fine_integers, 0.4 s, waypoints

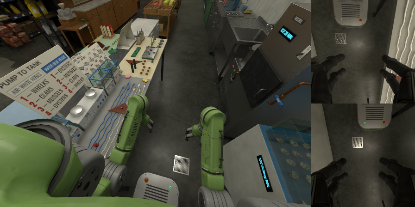R 392 -158 1000, 0 0 -100, 0 100 0, 72, tips 19 -44 147, 18 44 147, -18 44 146, -18 -44 146. L 388 170 999, 0 0 -100, 0 100 0, 80, tips 18 48 146, 18 -48 146, -18 -48 147, -18 48 147. Base. Camera 105 18 1657, 59 15 -79, 24 -97 0
39228,-15848,99973,-54,31367,61,7204,1878,-4419,14682,1843,4385,14698,-1842,4401,14634,-1842,-4360,14610,38769,17001,99918,41,-31390,40,7997,1817,4816,14649,1842,-4780,14643,-1842,-4787,14684,-1842,4801,14680,0,0,0

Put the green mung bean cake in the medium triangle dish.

38986,-15701,99973,-54,31363,63,7213,1877,-4467,14679,1842,4417,14699,-1842,4433,14635,-1842,-4392,14611,38527,17148,99918,18,-31407,9,8018,1819,4774,14649,1842,-4769,14640,-1842,-4761,14682,-1842,4791,14676,1220,-1228,264
